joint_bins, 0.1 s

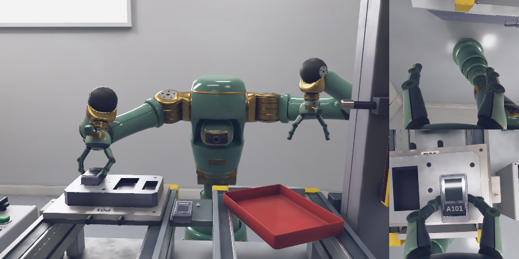R joints 71 49 -35 93 57 -97 115, 519 -277 966, 50 0 -87, 0 -100 0, 30, tips 0 -20 96, 0 21 96. L joints 101 68 -63 121 -72 115 -32, 320 235 1009, 0 0 -100, 0 -100 0, 83, tips 0 50 96, 0 -49 97. Torso joints 286. Camera 1227 -26 1215, -98 -4 -20, -5 100 0

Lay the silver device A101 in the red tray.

131 127 128 127 128 126 128 48 128 128 128 128 128 128 128 128 128 128 128 128 128 255 128 128 128 128 128 128 128
